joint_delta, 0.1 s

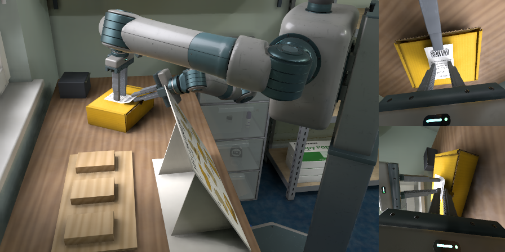R joints 37 16 -62 120 -15 -89 149, 649 -8 873, 90 8 -42, -42 -4 -91, 9. L joints 96 7 -111 68 -81 72 65, 720 -1 867, 8 1 -100, -9 100 0, 36. Torso joints 659. Base. Camera -84 1063 1492, 37 -78 -50, -90 -44 3

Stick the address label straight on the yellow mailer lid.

R501499501496501503500501 L493499497498500498499501 B500500500
